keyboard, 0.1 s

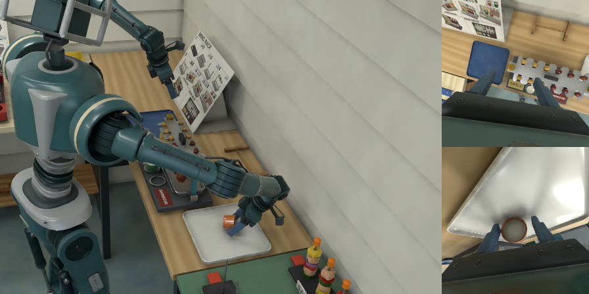R 147 1185 1319, -55 83 9, -17 -1 -98, 66. L -95 905 1681, 26 92 30, 38 18 -90, 80. Base. Camera 1209, 5 56 83, 100 -9 0

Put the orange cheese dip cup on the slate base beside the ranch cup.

R> a1 f1 s1 i1 j4
